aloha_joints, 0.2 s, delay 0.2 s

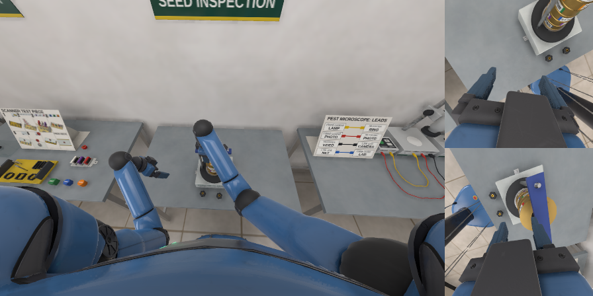R joints -38 32 87 -4 -114 -48, 514 104 1077, 10 0 -100, 99 -11 10, 52. L joints 33 2 118 25 -111 -60, 441 347 1035, 33 -26 -91, -61 -79 1, 94. Torso joints 804. Base. Camera 104 5 1720, 58 4 -81, 6 -100 0
[0.583, 0.041, 2.066, 0.438, -1.930, -1.045, 1.00, -0.660, 0.559, 1.512, -0.063, -1.989, -0.829, 0.55, 0.804, 0.000, 0.000, 0.000]

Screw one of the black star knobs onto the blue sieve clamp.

[0.583, 0.041, 2.066, 0.438, -1.929, -1.045, 1.00, -0.783, 0.444, 1.546, -0.075, -1.916, -0.482, 0.55, 0.804, 0.000, 0.000, 0.000]
